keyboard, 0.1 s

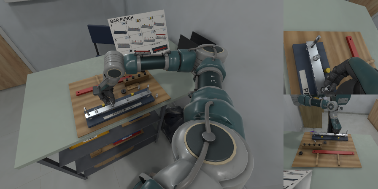R -144 470 357, 24 97 -8, -90 25 36, 4, tips 15 38 125, 24 58 125, 7 56 125, -10 41 59, -21 41 53. Base. Camera 1349, 0 76 65, 100 0 0

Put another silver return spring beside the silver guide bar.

> f2 x4
